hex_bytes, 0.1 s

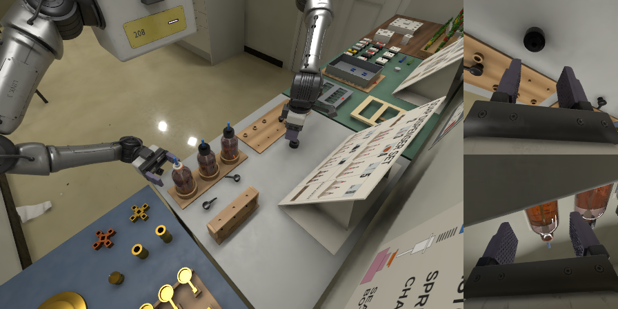R -217 539 371, 85 0 -53, 53 0 85, 74. L 194 523 520, 0 100 1, -37 1 -93, 52. Base. Camera 608, -3 78 63, 100 3 0

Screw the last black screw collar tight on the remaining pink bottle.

80080080080080080035A8227E588B8037FA7A5731800800800
